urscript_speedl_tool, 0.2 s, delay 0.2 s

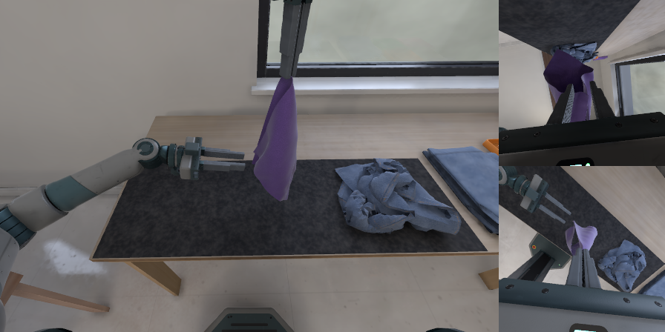R 77 184 412, 0 100 0, 85 0 52, 2. L -27 461 420, 98 18 6, -6 0 100, 34. Base. Head 0 49. Camera 650, 0 75 66, 100 0 0

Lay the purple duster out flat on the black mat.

speedl(in_tool([-0.001, 0.001, 0.000, 0.00, 0.00, 0.00]), a=5) # right
rq_move(255) # right
speedl(in_tool([-0.004, 0.002, 0.076, 0.00, 0.00, 0.00]), a=5) # left
rq_move(186) # left
set_base([0.000, 0.000, 0.00])
set_head([0.00, 0.00])
